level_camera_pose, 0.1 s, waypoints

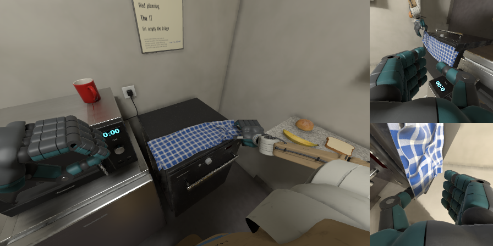R 378 564 611, 0 47 88, 0 -88 47, 62, tips 0 -46 180, 43 42 183, 14 42 183, -14 42 183, -43 42 183. L -238 264 206, 69 52 51, -38 86 -35, 26, tips 0 27 180, 43 -24 183, 14 -24 183, -14 -24 183, -43 -24 183. Head -31 39. Camera 604, 0 63 77, 100 0 0
R594641403500547588500412547062t500500500i500500500m500500500r500500500l500500500 L440566301569552551462586465026t500500500i500500500m500500500r500500500l500500500 E500500

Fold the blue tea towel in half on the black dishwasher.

R594638405501547588501412547031t500521496i500490499m500490499r500490499l500490499 Lm500499500 E504499
